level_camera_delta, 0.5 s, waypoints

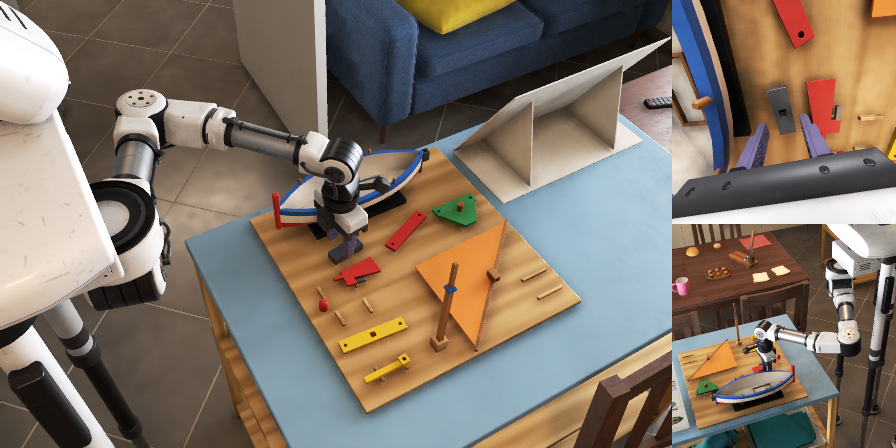R 3 1018 834, 0 100 0, 59 1 -81, 44. Base. Camera 1073, 0 76 66, 100 1 0

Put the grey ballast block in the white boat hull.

R501520500500500500500 B500500500
